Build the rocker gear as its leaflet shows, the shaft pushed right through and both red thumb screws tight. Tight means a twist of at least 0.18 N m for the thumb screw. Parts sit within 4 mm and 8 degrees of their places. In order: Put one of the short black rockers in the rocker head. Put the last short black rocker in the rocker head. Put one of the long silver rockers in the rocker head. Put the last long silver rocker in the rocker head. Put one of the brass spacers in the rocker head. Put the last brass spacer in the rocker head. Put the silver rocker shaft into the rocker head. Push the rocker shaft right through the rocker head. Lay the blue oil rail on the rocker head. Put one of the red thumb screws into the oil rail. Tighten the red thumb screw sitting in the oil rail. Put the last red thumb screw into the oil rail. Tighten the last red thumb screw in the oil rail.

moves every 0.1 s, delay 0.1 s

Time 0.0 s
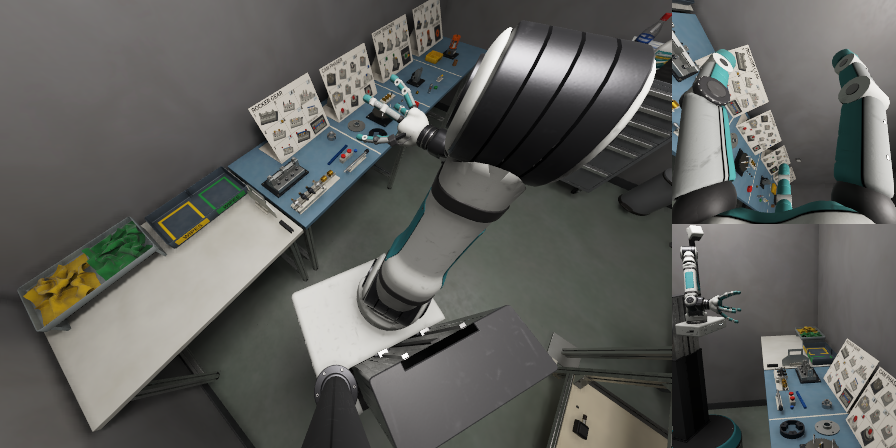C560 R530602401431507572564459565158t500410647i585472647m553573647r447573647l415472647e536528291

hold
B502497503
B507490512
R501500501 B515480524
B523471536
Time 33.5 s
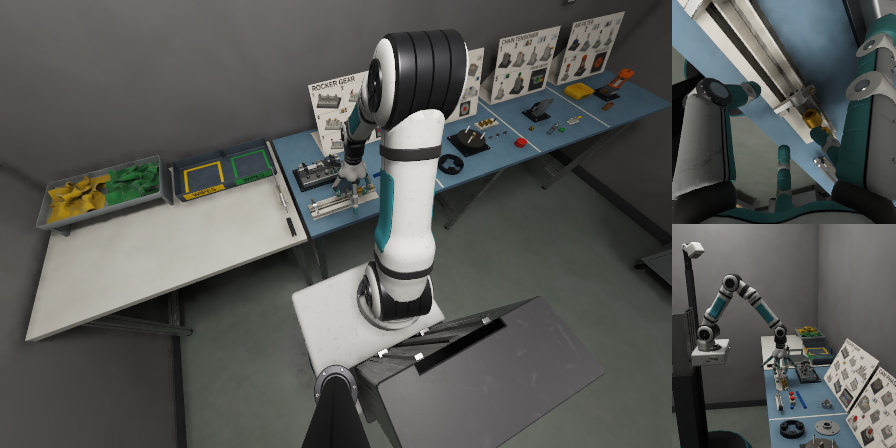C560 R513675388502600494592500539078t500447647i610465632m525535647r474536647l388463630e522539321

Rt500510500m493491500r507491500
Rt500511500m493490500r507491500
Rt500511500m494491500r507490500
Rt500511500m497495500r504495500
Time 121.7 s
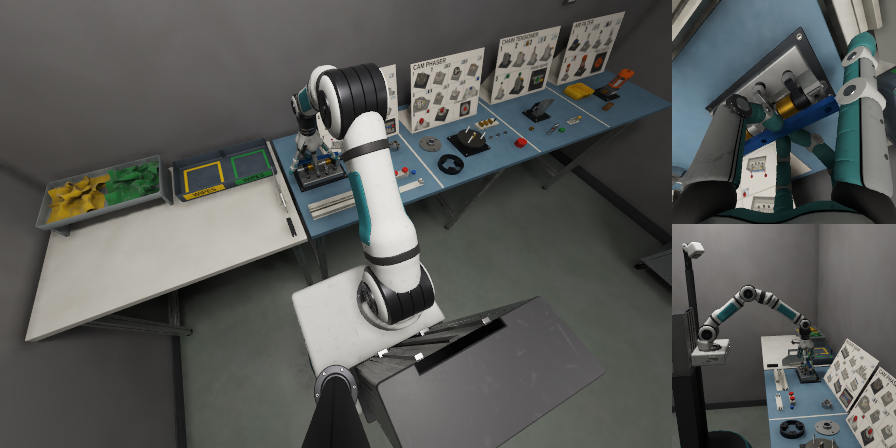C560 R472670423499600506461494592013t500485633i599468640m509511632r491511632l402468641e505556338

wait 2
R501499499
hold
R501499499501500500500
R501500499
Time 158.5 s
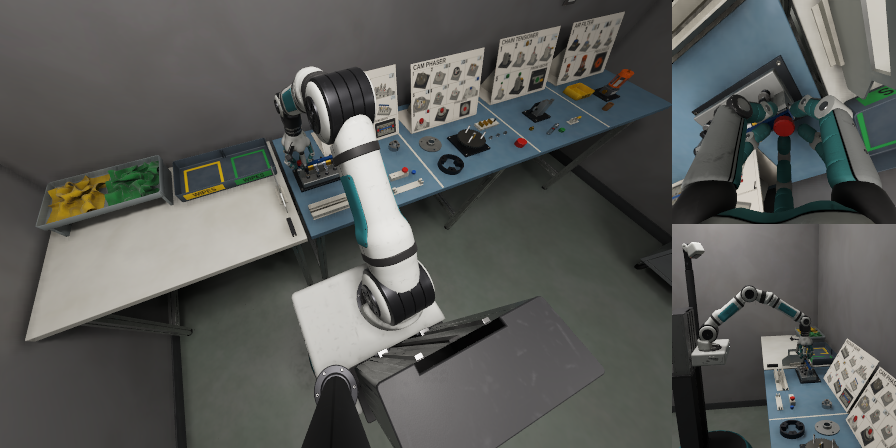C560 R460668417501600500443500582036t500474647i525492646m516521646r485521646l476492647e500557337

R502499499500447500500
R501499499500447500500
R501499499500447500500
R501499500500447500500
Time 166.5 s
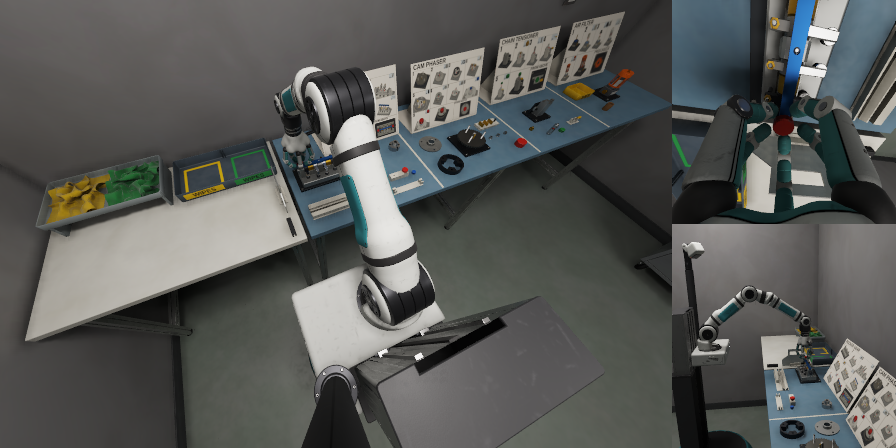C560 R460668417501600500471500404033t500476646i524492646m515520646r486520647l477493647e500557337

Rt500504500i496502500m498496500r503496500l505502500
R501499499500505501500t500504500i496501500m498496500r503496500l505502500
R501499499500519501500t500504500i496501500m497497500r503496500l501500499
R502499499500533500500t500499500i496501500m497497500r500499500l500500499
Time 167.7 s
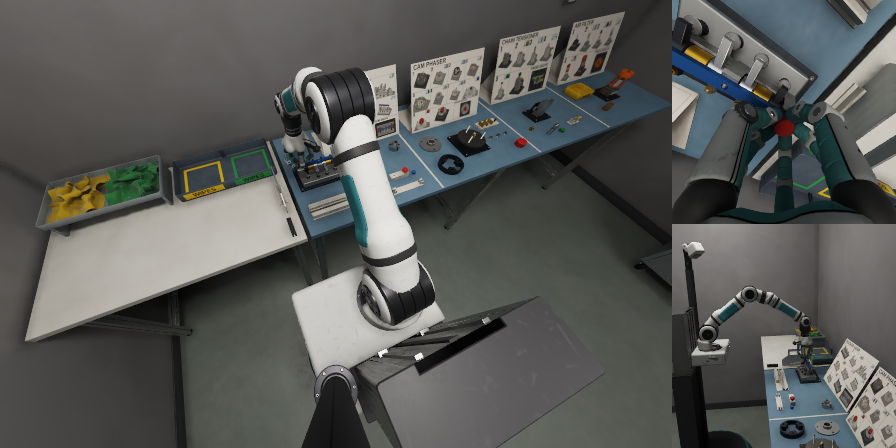C560 R460668417500600500401500515020t500482646i517494646m511514645r491515646l483496646e500557336

R502498499500554500500
R501499499500554500500
R501498499500553500500
R502498499500553500500
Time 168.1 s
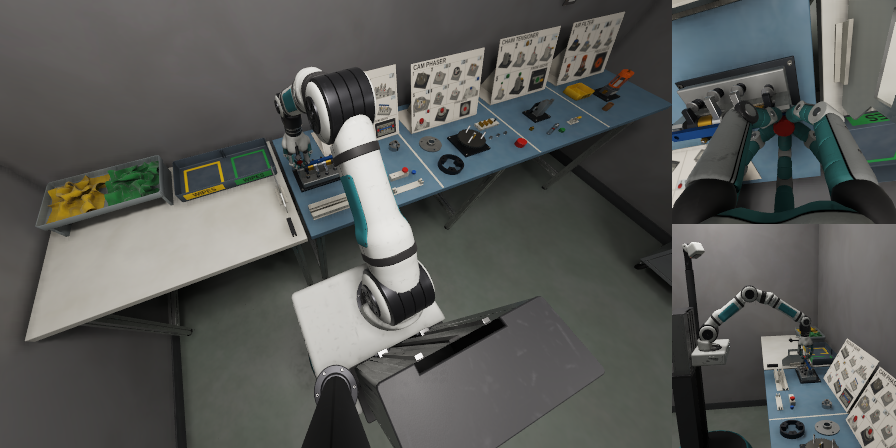C560 R460668417500600500434500575020t500482646i517494646m511514646r490515646l483496646e500557337

R502499499500554501500
R501498499501554501500
R501498499500554500500
R501499499500553500500
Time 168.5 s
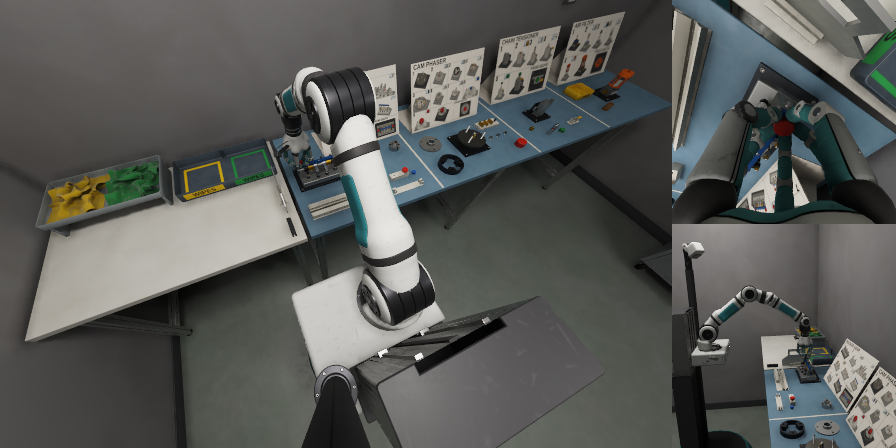C560 R460668417500600500507500600020t500482646i517494646m511514646r491515646l483496646e500557336

R502498499500553500500r511479486l523505487
R502498499501554501500
R501499499501554501500
R501499499500553500500i481508488m487485488r509480487l522503487
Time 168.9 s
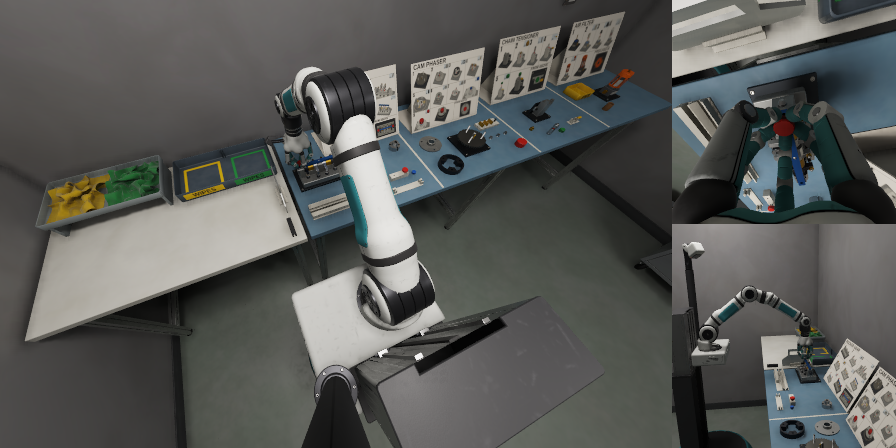C560 R460668417500600500577500564020t500482646i517493646m512514646r492516646l483497646e500557336

R501498499500553500500t500513493i483509489m486488490r506481489l520500489
R501498499500546500500i484510490r504480490l519499490
R501498500500535500500t500514492i482511488m483488489r505478488l522498488
R502498500500522500500t500515492i481513487m482487488r505477487l523498487
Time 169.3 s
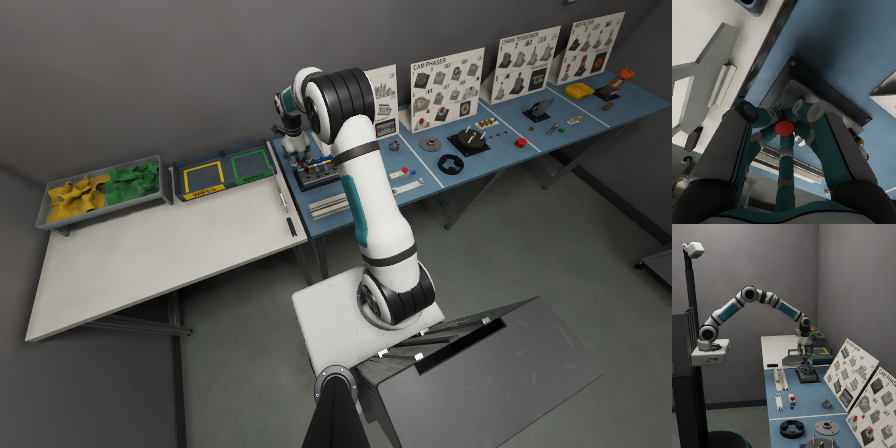C560 R460668417500600500600500500020t500482646i517492646m514512645r493516646l483498646e500557337

Rl524497487
Ri482514487m481488488r504476487
Rt500515491i482515487m481489488l524496487
hold
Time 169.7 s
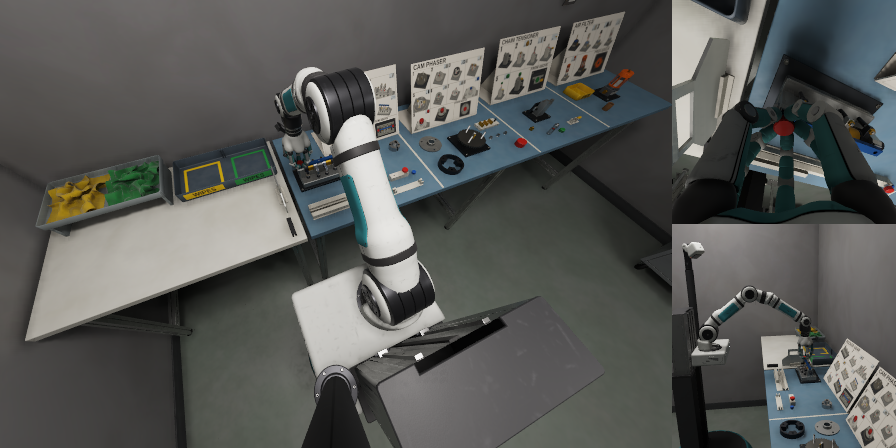C560 R460668417500600500599500487020t500482646i517492646m514512645r493516646l483498646e500557337

Rm480489488r503476487l524495487
Rt500510495i487508492m489491493r505485492l516500492
Rt500502499i497503499m497498499r501496499l504499499
Rt500499500i501500500m500501500r500501500l499500500
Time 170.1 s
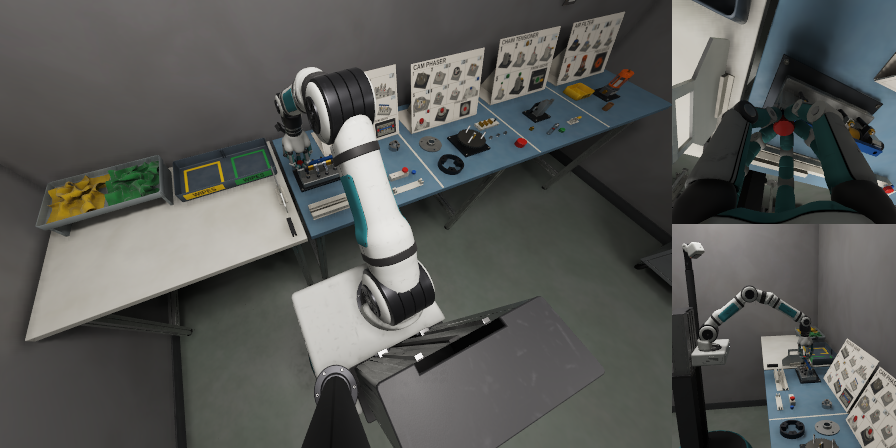C560 R460668417500600500599500487021t500481646i517491646m514512646r494517646l482498647e500557337

R501499499m500501500r499500500
Rt500500499i501501499r499500499l500499499
Rt500500499i501500499m500501499r499500499l500499499
Rt500497499i503500499m502503499r497502499l497498499
Rt500492500i508499500m503509500r492506500l492495500
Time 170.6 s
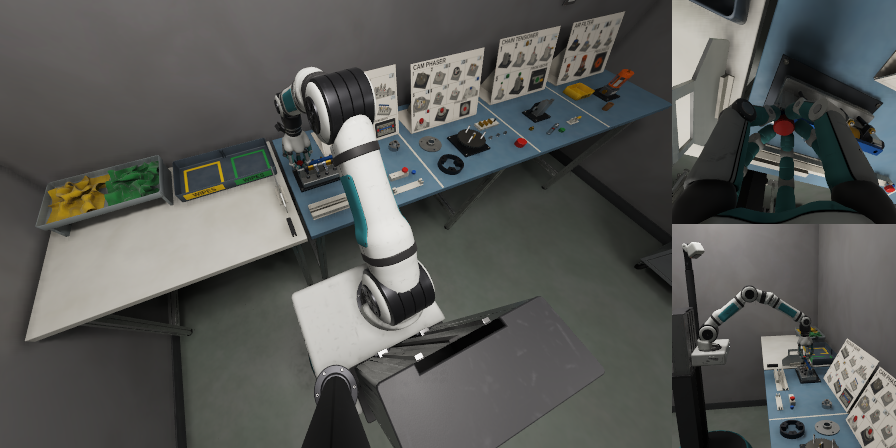C560 R460668417501600500599499486025t500479646i519490646m515514646r492518646l480498646e500557337

Rt500489501i511499501m504511501r490508501l489493501
Rt500491501i510499501m504510501r491507501l490494501
hold
Rm501503500
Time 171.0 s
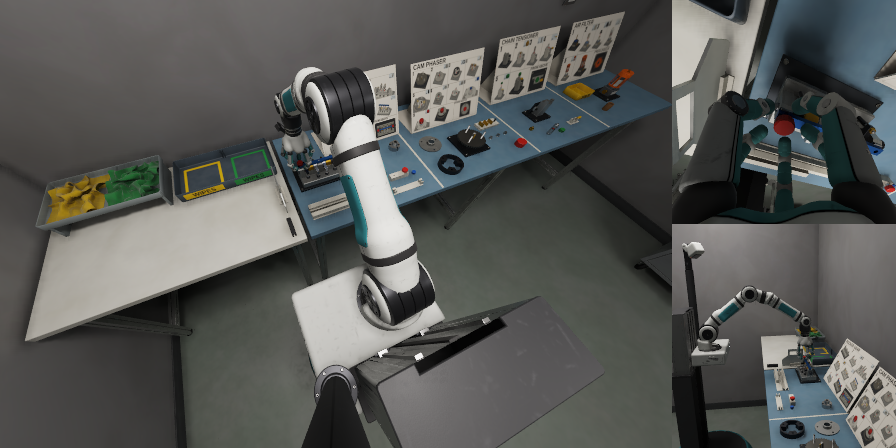C560 R460668417501600500599499486046t500468647i529490646m519524646r483525647l470491647e500557337

Rl499499500
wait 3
R501498500
hold
R502496500
R503490499
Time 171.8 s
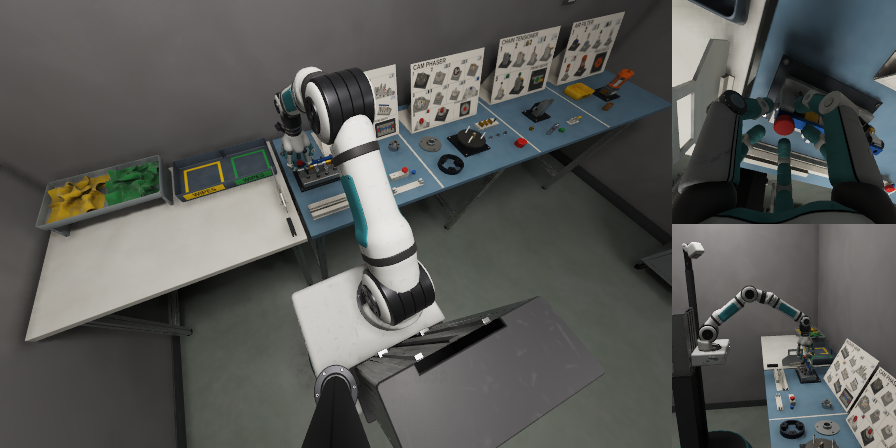C560 R460668417501600500599499486049t500467647i531489646m520526646r481527647l468490647e500557337

R506483499
R512479499
R516478500
R515482500
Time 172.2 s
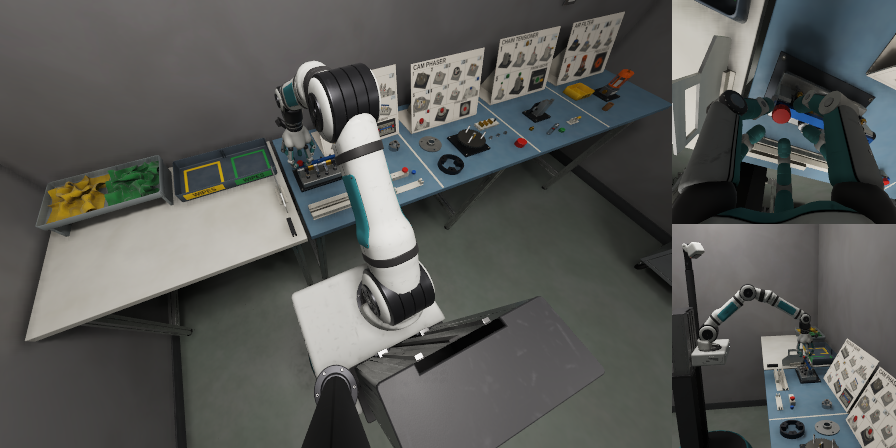C560 R463662417501600500599499486049t500467647i531489646m520526646r481527647l468490647e502554335

R511488500
hold
R503498500
hold
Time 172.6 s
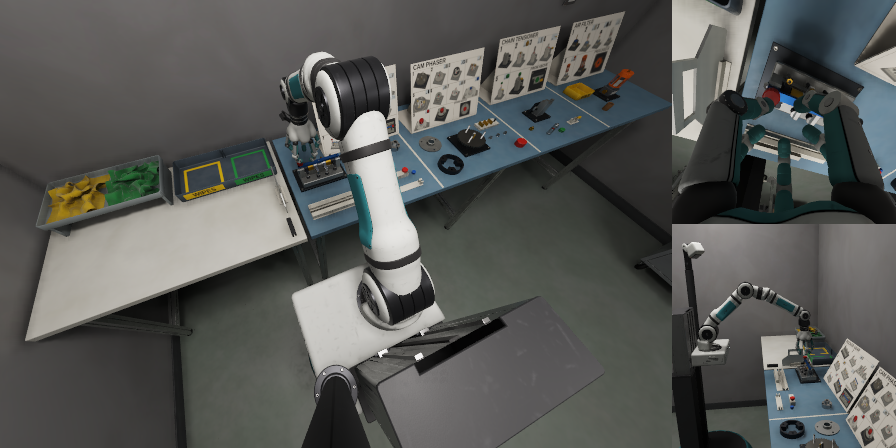C560 R467657418500600500599500486049t500467647i531489646m520526646r481527647l468490647e504551333

hold
R508499500501496500500t500503500i498501500m499499500r501497500l503501500
R518499501501489500500t500505500i496502500m497497500r502496500l505502500
R533499502500480500500t500504500i496502500
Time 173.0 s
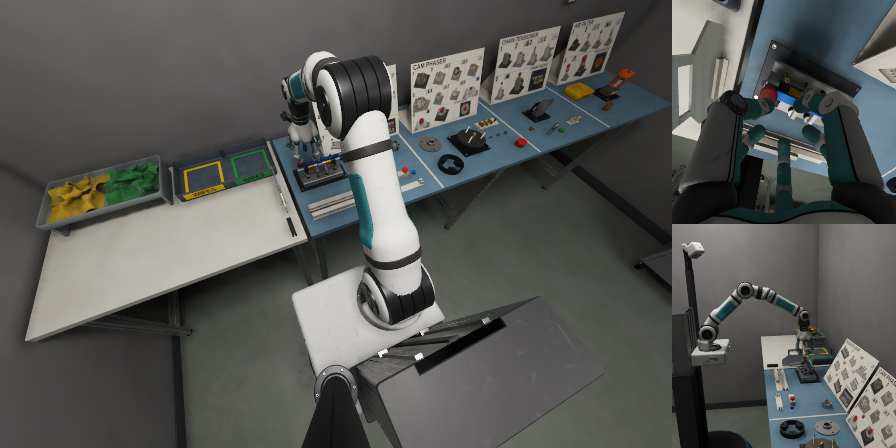C560 R469657418501600501600499491047t500469647i530490646m519526646r481525647l470490647e505551333

R545499504499473500500t500502499i498501499m499499500r502498499l503501499
R553499505500469500500t500506497i492503497m495494497r506492496l509503496
R555500505500466500500t500501500i499500500m499499500r501500500l501500500
R555500504500465500500t500499501m500500501
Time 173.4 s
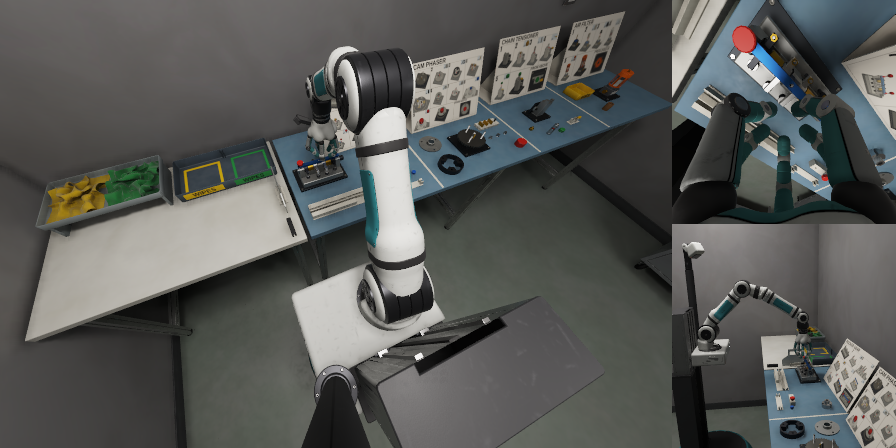C560 R491657420500600500593500538034t500475645i524492645m515521645r486519645l477493645e514548332

R555500505500466500500
R555499505500466500500
R555500504500466499500
R555500504500465499500l499500500
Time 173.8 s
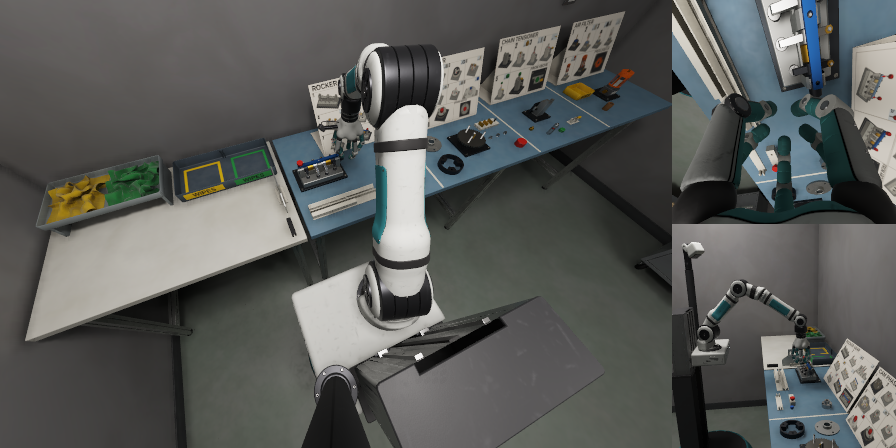C560 R511657422499600500567500574040t500473646i526491646m516523647r484523646l474492647e521547333

R555500505500465499500
R555501505500466499500
R554502504500466499500
R553505504500467500500
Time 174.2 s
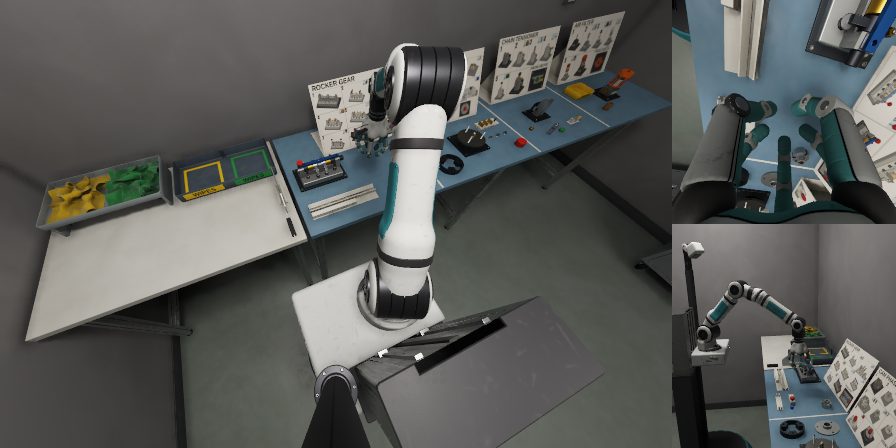C560 R535658425500600500522500597040t500472646i526491646m516523647r484523647l473492647e530548334

R552510504500467500500
R550517504500468499500
R548521504500470499500
R546523504501471499500
